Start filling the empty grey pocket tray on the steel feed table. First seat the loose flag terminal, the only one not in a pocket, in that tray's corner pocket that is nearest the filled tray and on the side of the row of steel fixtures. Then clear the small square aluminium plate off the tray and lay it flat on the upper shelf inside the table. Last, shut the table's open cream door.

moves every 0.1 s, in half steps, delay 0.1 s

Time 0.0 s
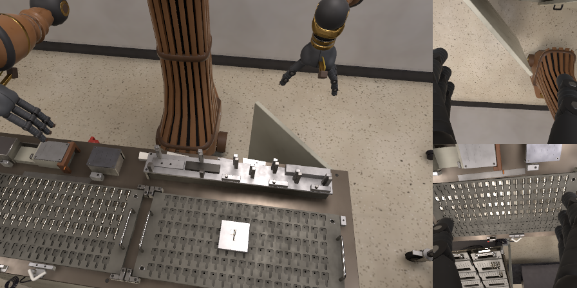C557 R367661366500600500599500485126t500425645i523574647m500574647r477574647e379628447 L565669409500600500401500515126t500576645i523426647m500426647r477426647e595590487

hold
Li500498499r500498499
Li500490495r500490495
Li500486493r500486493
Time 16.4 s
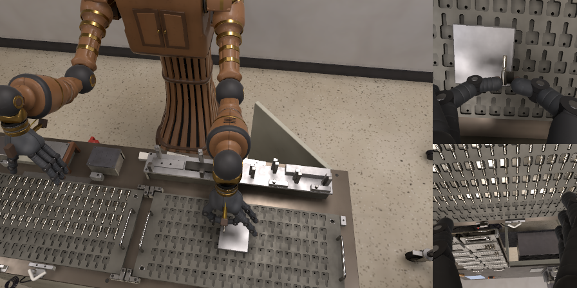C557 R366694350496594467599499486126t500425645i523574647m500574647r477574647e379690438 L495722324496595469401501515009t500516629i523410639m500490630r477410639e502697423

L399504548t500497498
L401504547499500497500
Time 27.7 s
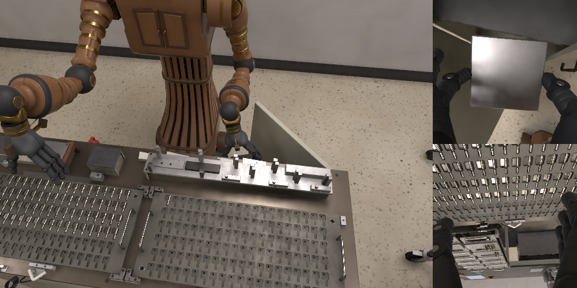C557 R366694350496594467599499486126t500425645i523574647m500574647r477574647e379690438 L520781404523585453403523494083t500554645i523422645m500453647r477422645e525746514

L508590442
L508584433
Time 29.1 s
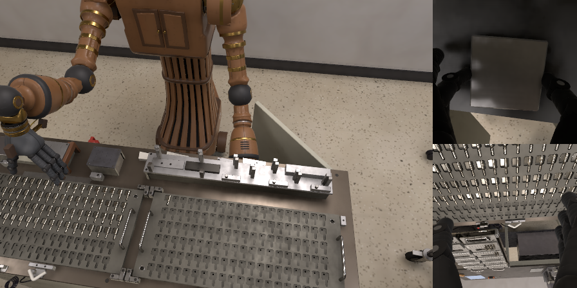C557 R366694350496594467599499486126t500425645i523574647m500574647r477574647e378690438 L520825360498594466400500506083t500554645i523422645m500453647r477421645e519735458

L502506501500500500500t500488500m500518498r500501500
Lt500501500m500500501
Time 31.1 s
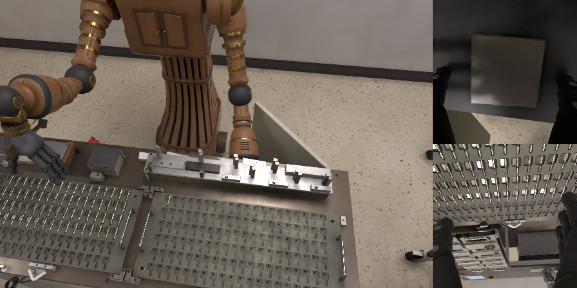C557 R366694350496594467599499486126t500425645i523574647m500574647r477574647e379690438 L520824360498594466400500506126t500575645i523399631m500426646r477397629e519735458

L505470563494502483500
L505482588494502474500
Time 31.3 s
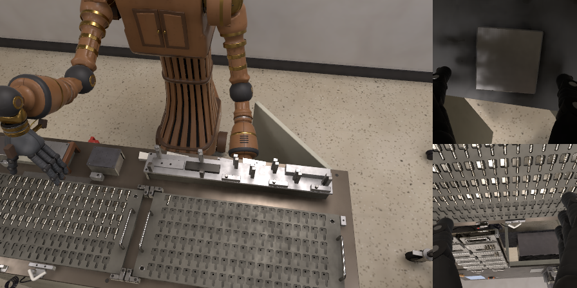C557 R366694350496594467599499486126t500425645i523574647m500574647r477574647e379690438 L521820365502593464400505507126t500575645i523399631m500426646r477397629e521739465

L505486604495502469500
L501488611495504469500
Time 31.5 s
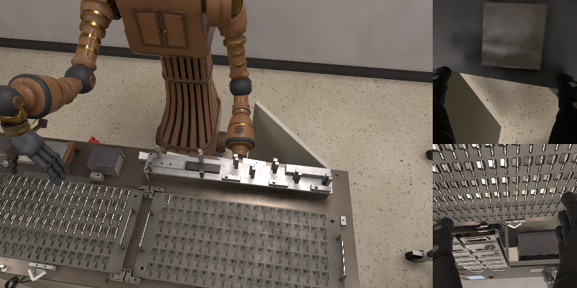C557 R366694350496594467599499486126t500425645i523574647m500574647r477574647e379690438 L522818375511592462401515507126t500575645i523399631m500426646r477397629e521743477

L495490613496506475500
L489494611497510482500
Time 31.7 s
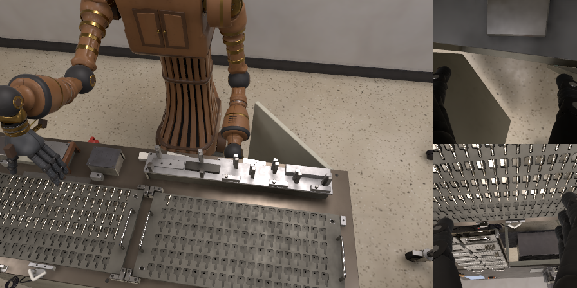C557 R366694350496594467599499486126t500425645i523574647m500574647r477574647e378690438 L522817390522589459404528509126t500575645i523399631m500426646r477397629e519748498

L482500612495514488500
L476504611496516495500
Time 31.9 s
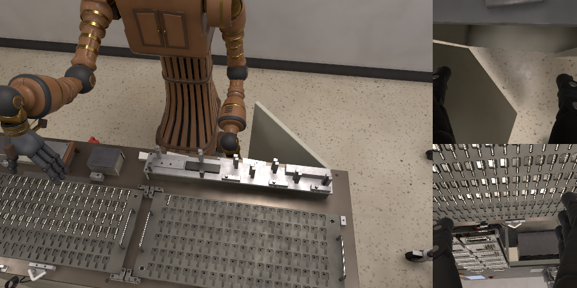C557 R366694350496594467599499486126t500425645i523574647m500574647r477574647e378690438 L521816399523587457406531512126t500575645i523399631m500426646r477397629e519748504

L471504610496518500500
L468506608498520503500
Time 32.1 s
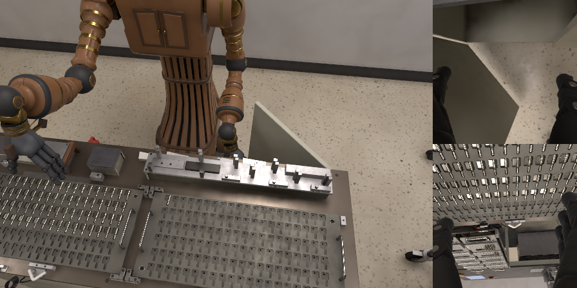C557 R366694350496594467599499486126t500425645i523574647m500574647r477574647e379690438 L518817411522586454407533518126t500575645i523399631m500426646r477397629e518747517

L466510607498522508500
L464510606498522511500
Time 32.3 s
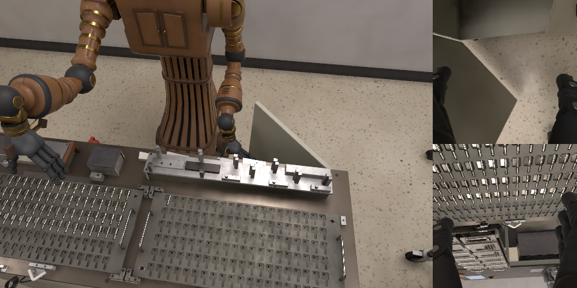C557 R366694350496594467599499486126t500425645i523574647m500574647r477574647e379690438 L514817423517586452408531525126t500575645i523399631m500426646r477397629e517745529

L464512606500522512500
L465512605502522513500
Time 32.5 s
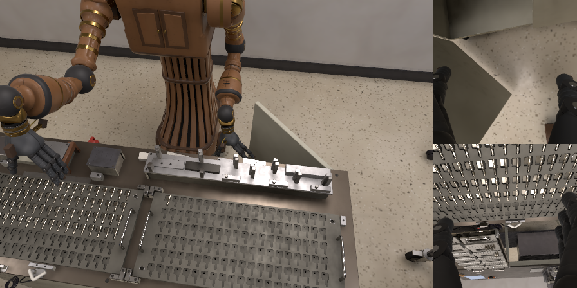C557 R366694350496594467599499486126t500425645i523574647m500574647r477574647e379690438 L509819437507587451410527534126t500575645i523399631m500426646r477397629e517738545

L466514603503522515500
L471514603503522515500
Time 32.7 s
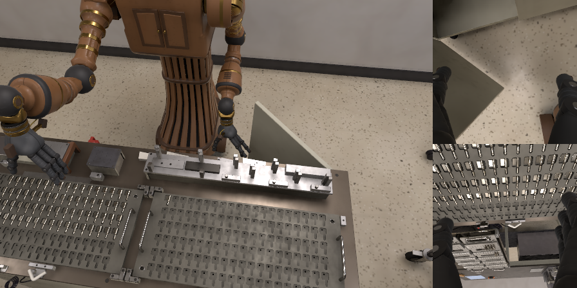C557 R366694350496594467599499486126t500425645i523574647m500574647r477574647e379690438 L505820448498587451412521542126t500575645i523399631m500426646r477397629e518733554

L476514606504522514500
L487514608505520512500
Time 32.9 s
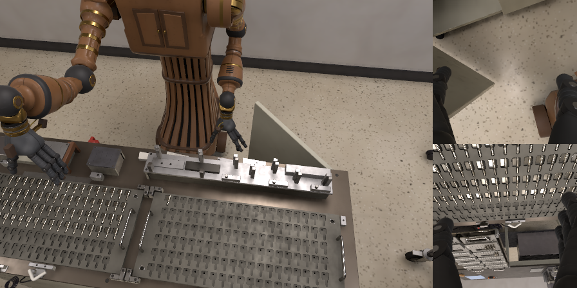C557 R366694350496594467599499486126t500425645i523574647m500574647r477574647e379690438 L502822460490588453415517549126t500575645i523399631m500426646r477397629e520728561

L501516607506518510500
L522516603505518507500
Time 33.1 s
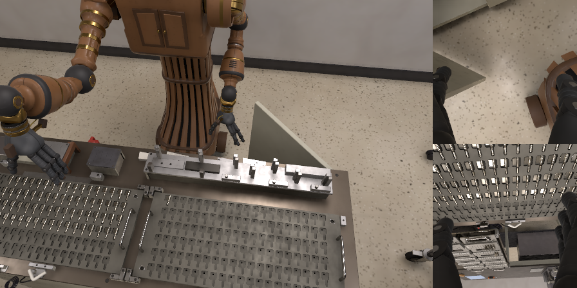C557 R366694350496594467599499486126t500425645i523574647m500574647r477574647e379690438 L502824472484588456418513555126t500575645i523399631m500426646r477397629e523722566

L544514597506518506500
L566512586506518506500
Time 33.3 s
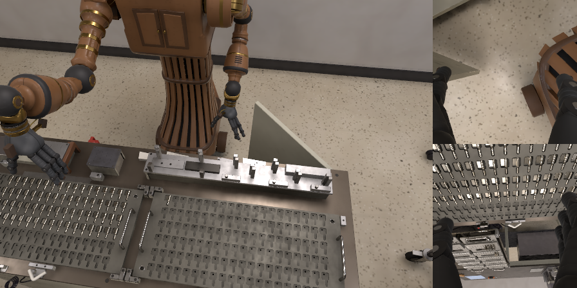C557 R366694350496594467599499486126t500425645i523574647m500574647r477574647e378690438 L506825483479589459421510561126t500575645i523399631m500426646r477397629e531716570

L584508571507520504500
L597504549506522501500
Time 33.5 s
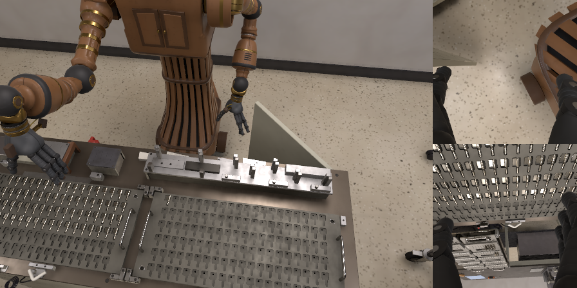C557 R366694350496594467599499486126t500425645i523574647m500574647r477574647e378690438 L512826489476589462425508565126t500575645i523399631m500426646r477397629e536713570

L603496525506524501500
L601488496504528500500
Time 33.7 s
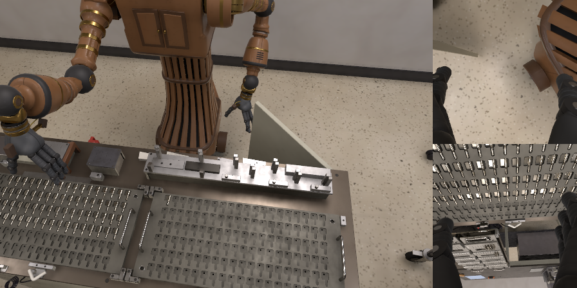C557 R366694350496594466599499486126t500425645i523574647m500574647r477574647e378690438 L523826494472590466431506572126t500575645i523399631m500426646r477397629e549708567

R500500500 L593478463503532499500
L576474449504530498500
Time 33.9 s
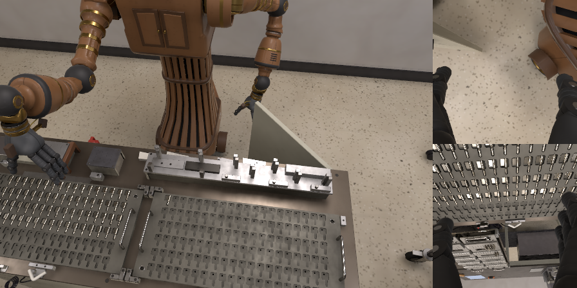C557 R366694350496594466599499486126t500425645i523574647m500574647r477574647e378690438 L534825492469590471439505579126t500575645i523399631m500426646r477397629e563703560

L557474450504526498500
L534482464501516498500
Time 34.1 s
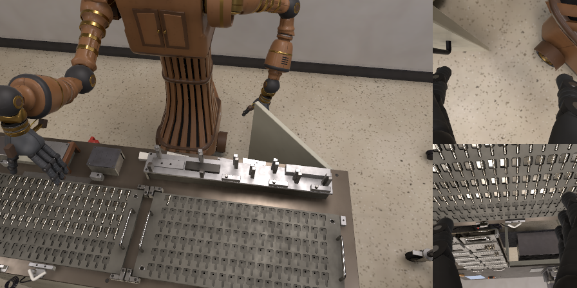C557 R367694350496594467599499486126t500425645i523574647m500574647r477574647e378690438 L542822486466591476449504586126t500575645i523399631m500426646r477397629e573699550

L513492485
L502498497500502500500
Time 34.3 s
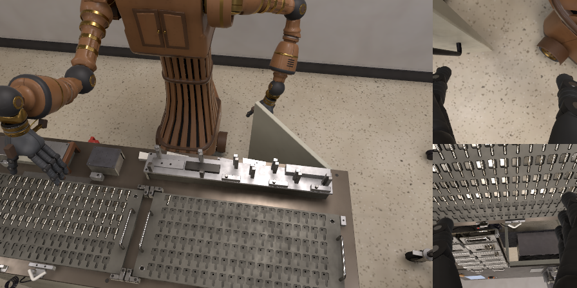C557 R366694350496594467599499486126t500425645i523574647m500574647r477574647e378690438 L545820483466591478453504588126t500575645i523399631m500426646r477397629e579697543

hold
hold
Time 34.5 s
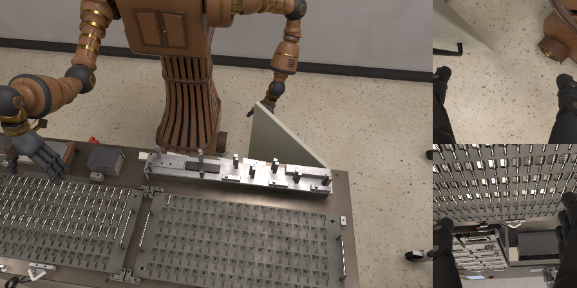C557 R366694350496594466599499486126t500425645i523574647m500574647r477574647e378690438 L545820483465591478454504589126t500575645i523399631m500426646r477397629e579697543

L496500500
L476500486499498502500
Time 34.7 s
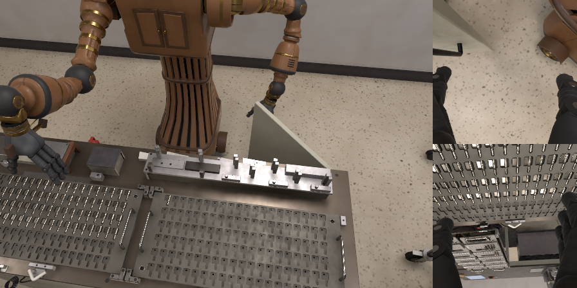C557 R366694350496594467599499486126t500425645i523574647m500574647r477574647e378690438 L545820483465591478454504589126t500575645i523399631m500426646r477397629e579697543

L453500469497498505500
L436500451498500508500
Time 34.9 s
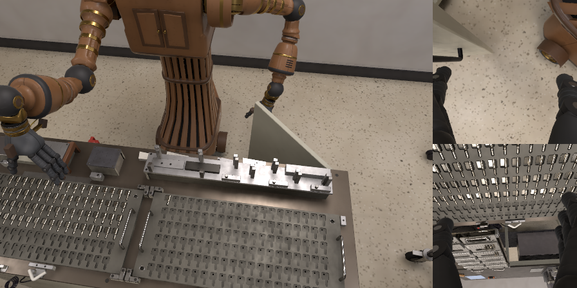C557 R366694350496594467599499486126t500425645i523574647m500574647r477574647e378690438 L540820480464590477453504588126t500575645i523399631m500426646r477397629e576701545

L426500439497500510500
L421498429497500510500
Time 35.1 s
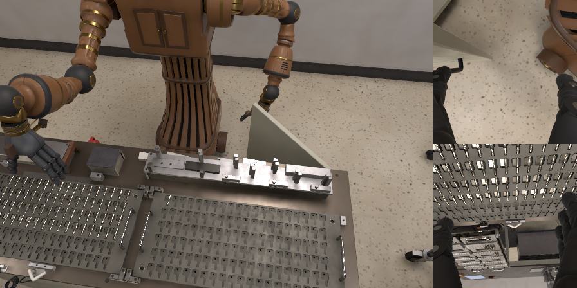C557 R366694350496594466599499486126t500425645i523574647m500574647r477574647e379690438 L532820473461589475452503588126t500575645i523398630m500426646r477397629e571707545

L425500427497498510500
L429500422497498510500
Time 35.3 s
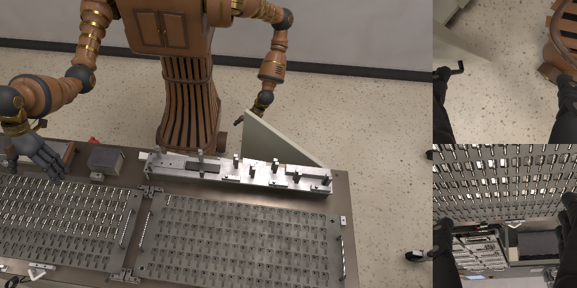C557 R366694350496594467599499486126t500425645i523574647m500574647r477574647e379690438 L525820467459587475452503588126t500575645i523398630m500426646r477397629e568711545

L433500420498498508500i500498498
L438498416496498507500
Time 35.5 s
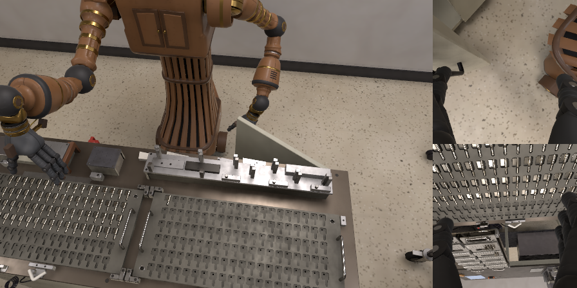C557 R366694350496594466599499486126t500425645i523574647m500574647r477574647e379690438 L516820456455585473450502587126t500575645i523398630m500426646r477397629e558723542

L442498412496498507500
L449500408496498507500
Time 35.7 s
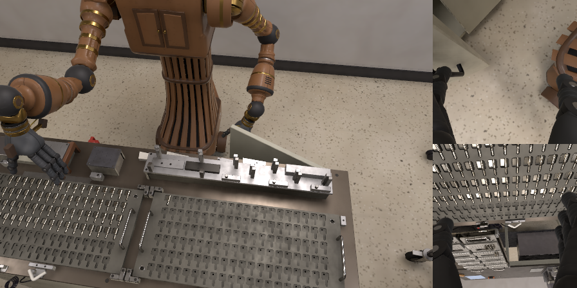C557 R366694350496594467599499486126t500425645i523574647m500574647r477574647e379690438 L509820447453584471450502586126t500575645i523399630m500426646r477397629e551730537

L453500406497498505500i500497497
L461500408497498505500
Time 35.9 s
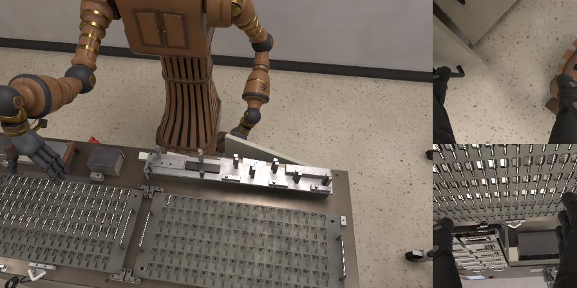C557 R366694350496594466599499486126t500425645i523574647m500574647r477574647e379690438 L504820436452582470449502586126t500575645i523398630m500426646r477397629e545736531

L465500413497498505500
L473500427498498503500
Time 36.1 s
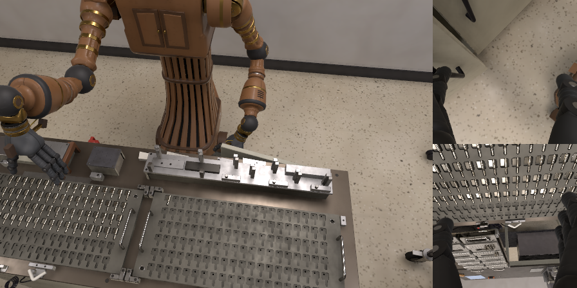C557 R366694350496594467599499486126t500425645i523574647m500574647r477574647e379690438 L500820427450581468448501585126t500575645i523398630m500426646r477397629e540740524

L480498442498498503500i500497497
L489498459i500498498
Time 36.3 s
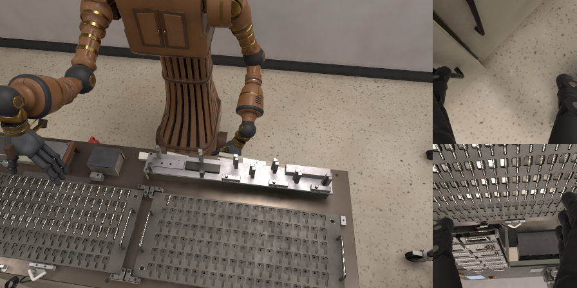C557 R366694350496594467599499486126t500425645i523574647m500574647r477574647e379690438 L498820420449580467447501585126t500575645i523398630m500426646r477397629e537743518

L494500471
L497500477
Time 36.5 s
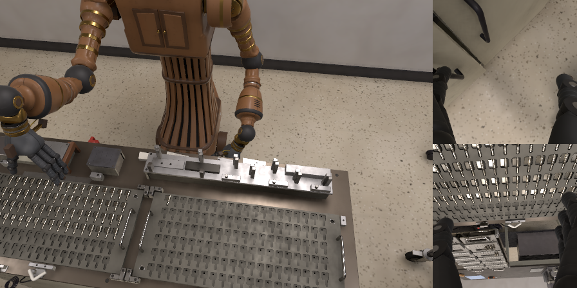C557 R366694350496594467599499486126t500425645i523574647m500574647r477574647e379690438 L497820417449580467447501585126t500575645i523398630m500426646r477397629e536743516

L497500482
L498498487
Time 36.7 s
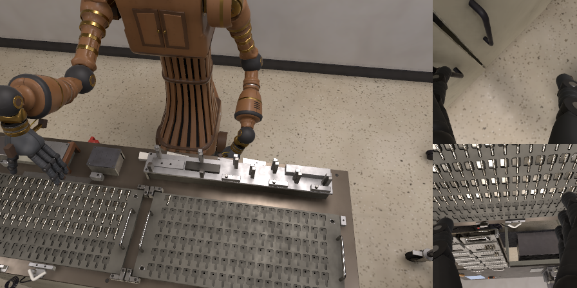C557 R366694350496594467599499486126t500425645i523574647m500574647r477574647e379690438 L496820415449580467447501585126t500575645i523399630m500426646r477397629e535744515

hold
hold
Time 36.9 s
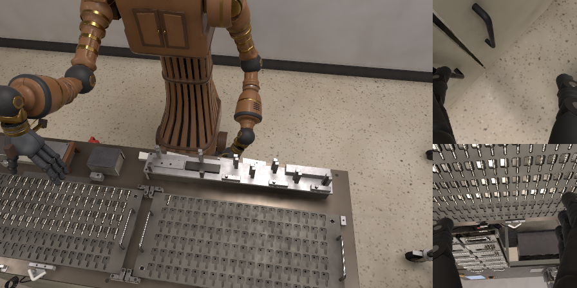C557 R366694350496594467599499486126t500425645i523574647m500574647r477574647e379690438 L496820414449580467447501585126t500575645i523399630m500426646r477397629e535744513

hold
L506488529
L514478559
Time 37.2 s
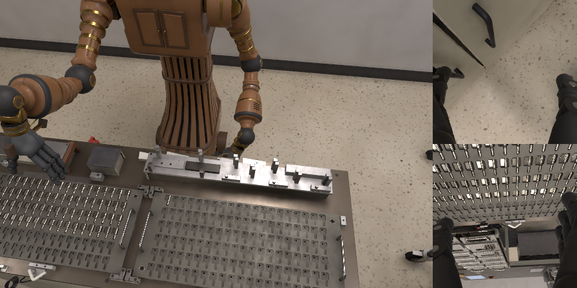C557 R366694350496594467599499486126t500425645i523574647m500574647r477574647e379690438 L496820414449580467447501585126t500575645i523399630m500426646r477397629e536743515

L521470579
L521468584
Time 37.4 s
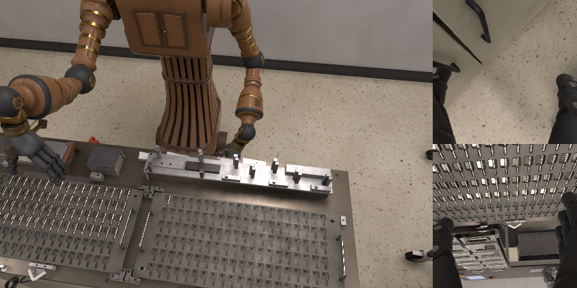C557 R366694350496594467599499486126t500425645i523574647m500574647r477574647e379690438 L498817422450580467447502585126t500575645i523399630m500426646r477397629e541740523

L517472574
L514478556
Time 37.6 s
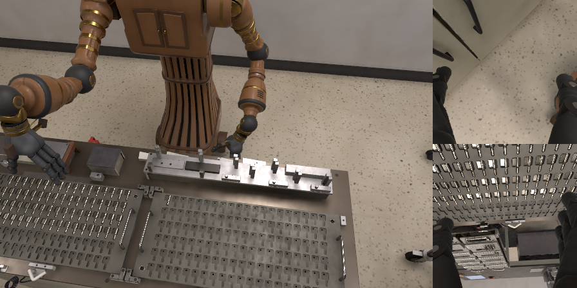C557 R366694350496594467599499486126t500425645i523574647m500574647r477574647e379690438 L501814431450580467447502585126t500575645i523399630m500426646r477397629e546735531

L507486532
hold
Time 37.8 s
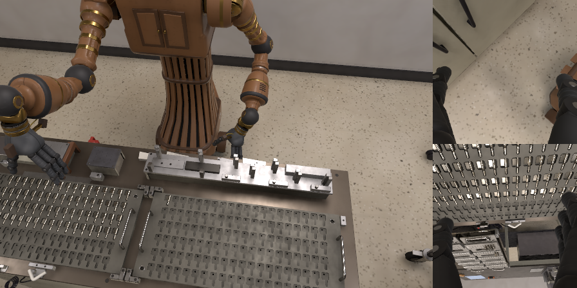C557 R366694350496594467599499486126t500425645i523574647m500574647r477574647e378690438 L502812437450580467447502585126t500575645i523399630m500426646r477397629e549733534

hold
L501500498
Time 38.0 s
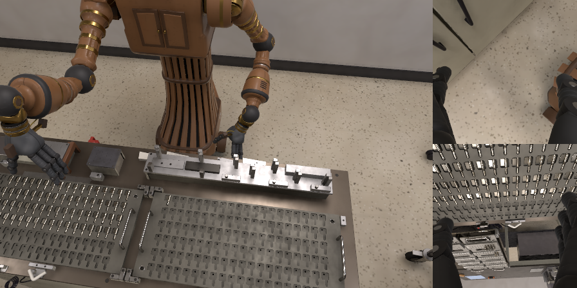C557 R366694350496594467599499486126t500425645i523574647m500574647r477574647e378690438 L502811437449580467447501585126t500575645i523399630m500426646r477397629e549733534

hold
hold
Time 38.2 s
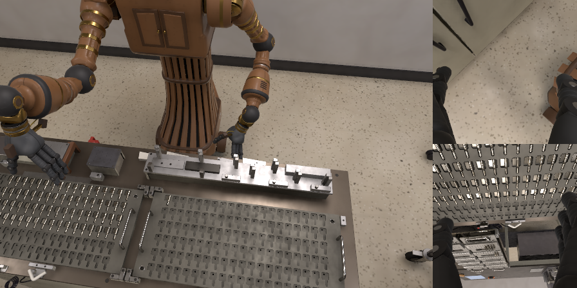C557 R366694350496594467599499486126t500425645i523574647m500574647r477574647e378690438 L502811437449580467447501585126t500575645i523399630m500426646r477397629e549733534

hold
hold
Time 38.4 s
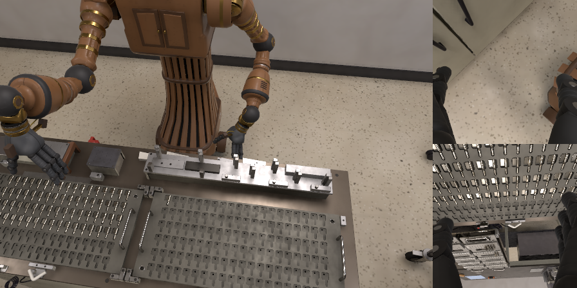C557 R366694350496594467599499486126t500425645i523574647m500574647r477574647e378690438 L502811437449580467447501585126t500575645i523399630m500426646r477397629e549733534

hold
hold
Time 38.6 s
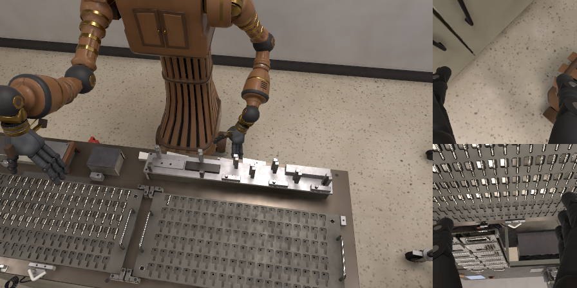C557 R366694350496594467599499486126t500425645i523574647m500574647r477574647e378690438 L502811437449580467447501585126t500575645i523399630m500426646r477397629e549733534

hold
hold
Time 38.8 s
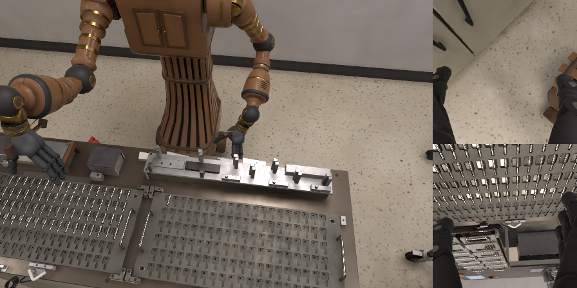C557 R366694350496594467599499486126t500425645i523574647m500574647r477574647e378690438 L502811437449580467447501585126t500575645i523399630m500426646r477397629e549733534

done
